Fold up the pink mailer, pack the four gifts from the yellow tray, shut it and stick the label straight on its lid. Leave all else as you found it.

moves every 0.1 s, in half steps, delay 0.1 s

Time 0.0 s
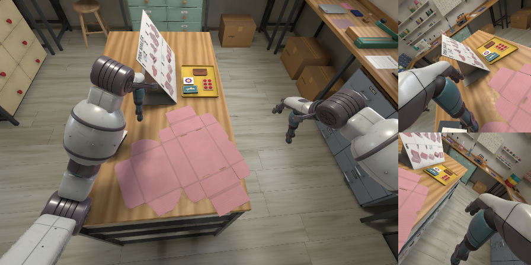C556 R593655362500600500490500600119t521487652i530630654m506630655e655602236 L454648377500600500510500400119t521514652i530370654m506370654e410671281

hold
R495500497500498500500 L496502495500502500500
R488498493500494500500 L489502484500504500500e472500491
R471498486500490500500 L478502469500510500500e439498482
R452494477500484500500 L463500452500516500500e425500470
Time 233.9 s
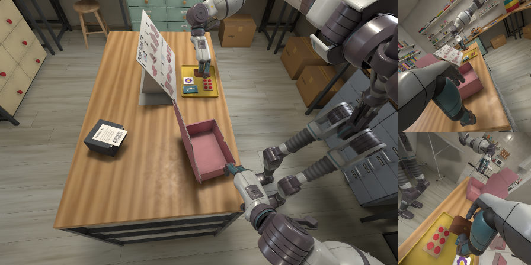C556 R516667446501600498515498401029t524524636i524592638m509555579e598588534 L543662299492597524532526409095t521500653i530384655m506384654e650634210

R498498408499494502500
R498498408500494500500
R497498405498494499500
R497498405498494499500
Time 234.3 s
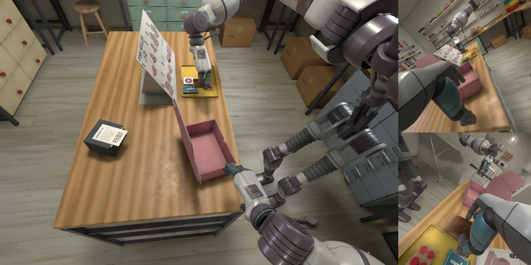C556 R516666427501600499519499402029t524524636i524592638m509555579e585586529 L543662299492597524532526409095t521500653i530384655m506384654e650634210

R498496403498494501500e428482462
R500496404499494502500
R498494403499494502500
R500496402
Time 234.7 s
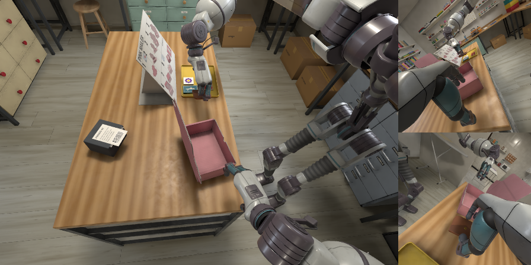C556 R515666408501600499523499403029t524524636i524592638m509555579e571583521 L543662299492597524532526409095t521500653i530384655m506384654e650634210

R503498401498496499500
R502498402498494499500e428482441
R500494404498494501500
R498494401499494502500
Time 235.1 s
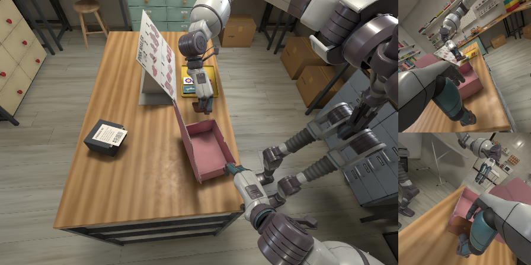C556 R516665388501600499526498404029t524524636i524592638m509555579e556580510 L543662299492597524532526409095t521500653i530384655m506384654e650634210

R501496400499494502500
R501502400498494499500
R502508402498496499500e438490421
R508516404
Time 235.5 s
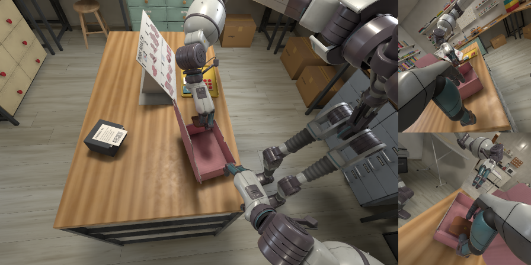C556 R515665368501600499530498405029t524524636i524592638m509555579e541577495 L543662299492597524532526409095t521500653i530384655m506384654e650634210

R513522408499498502500
R516538425
R514550446498498501500
R509566469
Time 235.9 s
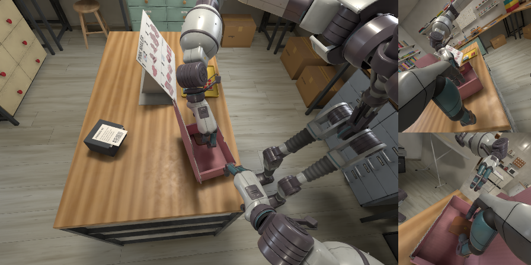C556 R518671351501600499531499405029t524524636i524592638m509555579e531577479 L543662299492597524532526409095t521500653i530384655m506384654e650634210

R504574487
R499570498
R496556501
R498538501
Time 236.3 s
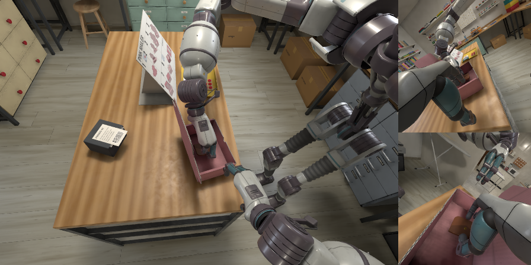C556 R519684348501600498532498405029t524524636i524592638m509555579e527584473 L543662299492597524532526409095t521500653i530384655m506384654e650634210

R500524500
R502520501e496502493
R502522501e496502493
R500520500e497506495
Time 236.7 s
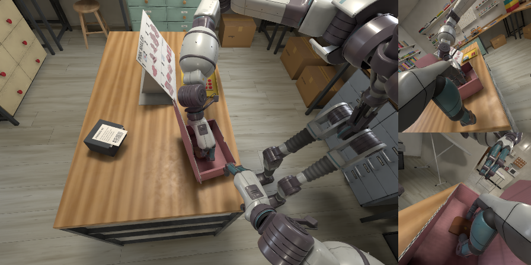C556 R518690348501600498532498405029t524524636i524592638m509555579e526587472 L543662299492597524532526409095t521500653i530384655m506384654e650634210

R500516500
hold
hold
R500508500
R500510500
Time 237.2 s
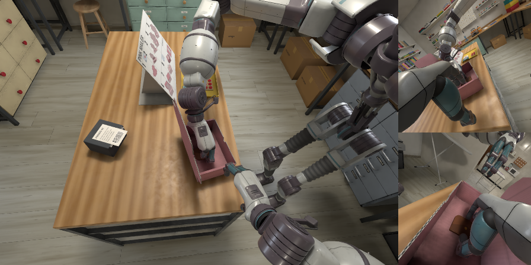C556 R518692348501600498532498405029t524524636i524592637m509555579e526588471 L543662299492597524532526409095t521500653i530384655m506384654e650634210

Rt501503499i500498499
hold
Rt501503500m500500502
R501508502
hold
R501506502t501501500i500499500
R501502502t500499500i500499500m500500499
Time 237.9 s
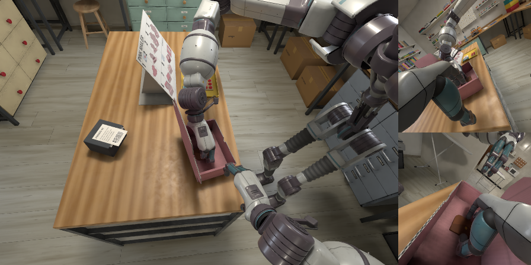C556 R519692348501600498532498405030t524524635i524592636m509555581e526588471 L543662299492597525532526409095t521500653i530384655m506384654e650634210

R502498501t500499501i500500501
R502494501t499499502i500501502
R500486500t498499502i499502503
R500478500t499498504i499502504m500500501
R500476500t499498503i499503504m500499506
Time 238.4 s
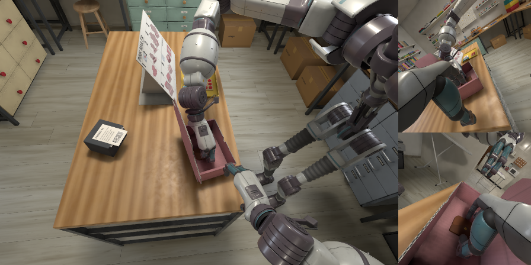C556 R519691348501600498532498405032t522522637i524594639m509555580e526587472 L543662299492597525532526409095t521500653i530384655m506384654e650634210

R502478501m500500507
R502468501t500499501m499500508
R502448501m499500507
R500430508t501499501
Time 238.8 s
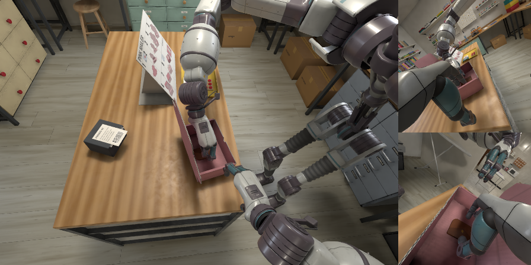C556 R519685348501600498532498405035t522520640i523597643m509555589e527585473 L543662299492597525532526409095t521500653i530384655m506384654e650634210

R497420516
R491424537m500500501
R484440560
R479464584e545490572
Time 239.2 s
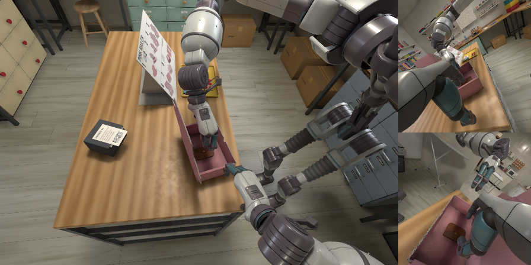C556 R518670353500600498532498405036t523519641i523597643m508554592e530578479 L543662299492597525532526409095t521500653i530384655m506384654e650634210

R477482598501502498500e552498576
R476494608502506499500
R477500612502508501500
R481508613500508500500 L502504501500500500500
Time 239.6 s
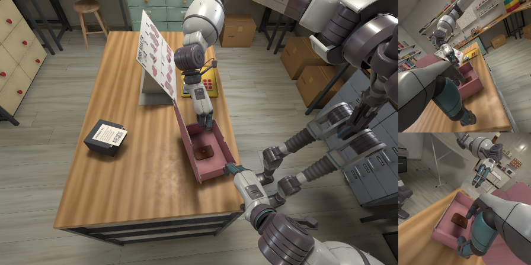C556 R513666373501600498529498404036t523519641i523597643m508554593e541578495 L543662299492597525532526409095t521500653i530384655m506384654e650634210

R483508612500508500500 L500500500
R484508610502510499500
R482508609502510499500e566506557
R482508609502510499500
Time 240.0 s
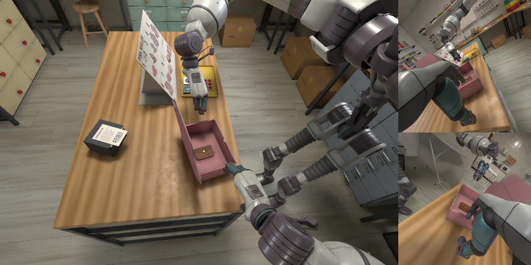C556 R510667395500600498523498403036t523519641i523597643m508554593e556581510 L543662299491597525532526409095t521500653i530384655m506384654e651634210

R484506608500510500500
R487506607500510500500
R482502607502510501500
R479500606502508499500
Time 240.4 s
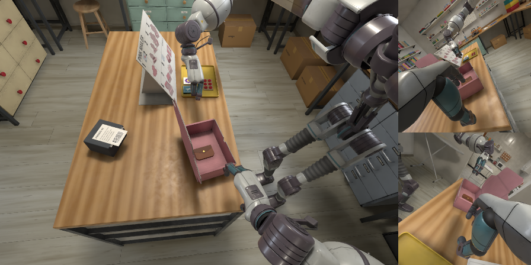C556 R507668417500600497517497401036t523519641i523597643m508554593e570584521 L543662299491597525532526409095t521500653i530384655m506384654e651634210

R481500607502508499500
R484510604501508498500
R485522598502508501500
R485540592502506501500
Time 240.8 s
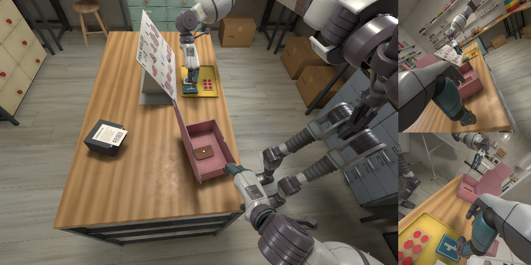C556 R503669438501600497511497401036t523519641i523597643m508554593e582586528 L543662299491597525532526409095t521500653i530384655m506384654e651634210

R483554585502506501500
R483558576
R486552567
R488540553502502501500
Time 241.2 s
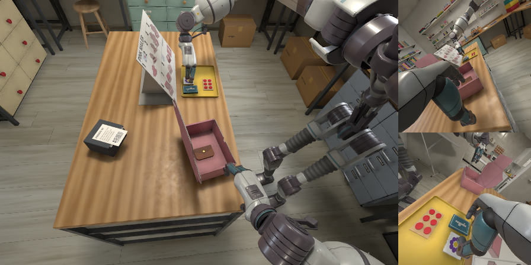C556 R500680455500600497508497400036t523519641i523597643m508554593e587587530 L543662299492597525532526409095t521500653i530384655m506384654e651634210

R494528536
R496516520
hold
R499502502500500500500
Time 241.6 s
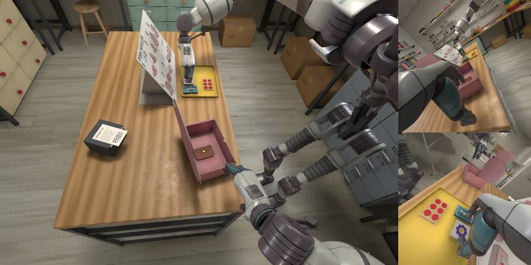C556 R499685461500600498507498400036t523519641i523597643m508554593e587588530 L543662299492597525532526409095t521500653i530384655m506384654e651634210

hold
hold
R495510503
R492520506
R494524507
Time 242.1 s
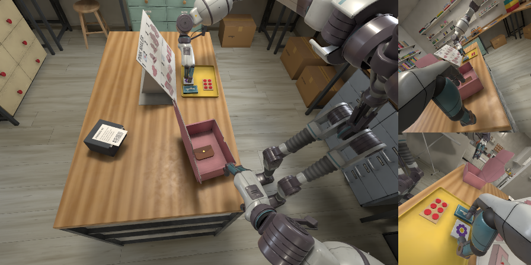C556 R499685462500600498507498400036t523519641i523597643m508554593e586588530 L543662299492597525532526409095t521500653i530384655m506384654e651634210

R497520503
R500512500
R500508500
R499506504
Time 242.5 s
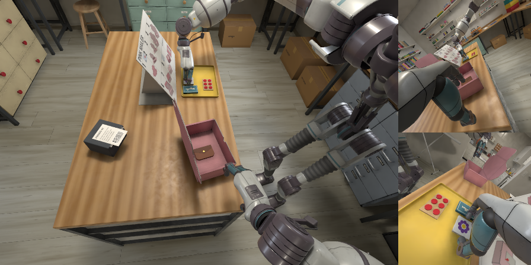C556 R498689462500600498507498400036t523519641i523597643m508554593e584589529 L543662299492597525532526409095t521500653i530384655m506384654e651634210

R499506510
R500506515
R500504515
R499504510
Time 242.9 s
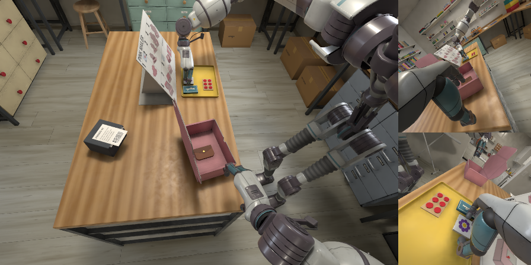C556 R498690464500600498507498400036t523519641i523597643m508554593e584589529 L543662299492597525532526409095t521500653i530384655m506384654e651634210

Ri500499500
hold
R500504500
Ri500499500
R502504499t500503494i501496494
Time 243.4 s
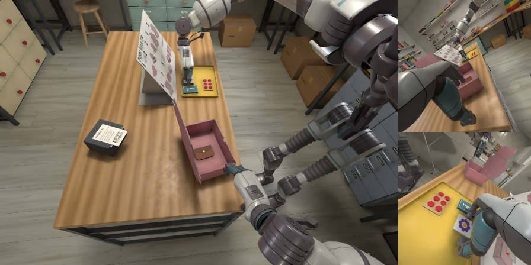C556 R498690465500600497507497400036t523519641i523597642m508554593e585589529 L543662299492597525532526409095t521500653i530384655m506384654e651634210

R504508495502504501500t501505492i502495493
R502508492500506500500t501505494i501496495
R501508496t501504497i501496498
R500508500t500500501i500501500
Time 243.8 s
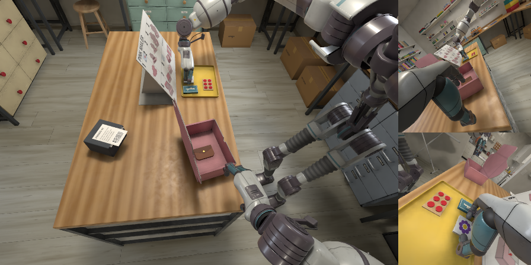C556 R498692464500600498505498400029t524524634i524592636m508554593e585589529 L543662299492597525532526409095t521500653i530384655m506384654e650634210

R500508500t499500502i500498499m500500499
R500508500t499502502i500496500m500499496
Rt500502501
R500504500m500500496
